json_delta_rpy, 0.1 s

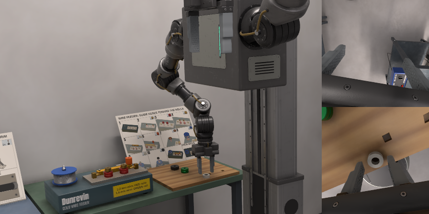R -63 -386 807, 0 0 -100, -99 14 0, 45. L 411 482 1386, 0 0 -100, 0 100 0, 110. Base. Camera 849 1226 1417, -40 -90 -17, -91 41 -5

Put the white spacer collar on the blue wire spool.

{"right": {"position": {"x": 0.0, "y": 0.3, "z": -4.7}}}
